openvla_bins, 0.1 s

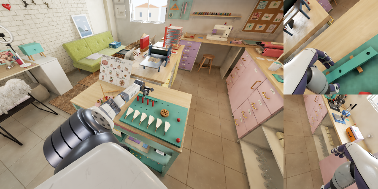R 446 150 275, 0 74 67, 93 -25 28, 96, tips 15 -12 123, 21 106 124, 4 106 125, -13 107 122, -28 104 102. L 40 12 987, 0 74 67, -44 60 -67, 46, tips 14 -16 124, 24 -77 126, 7 -77 125, -10 -40 66, -21 -39 59. Head 51 42. Camera 719, 0 -74 -67

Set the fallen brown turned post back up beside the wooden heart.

128 128 128 128 128 128 255 128 128 128 128 128 128 128 128 128 128 128 128 128 128 128 128 128 128 128 128 128 122 128 128 128 128 128 128 128 128 128 128 128 128 128 128 128 128 128
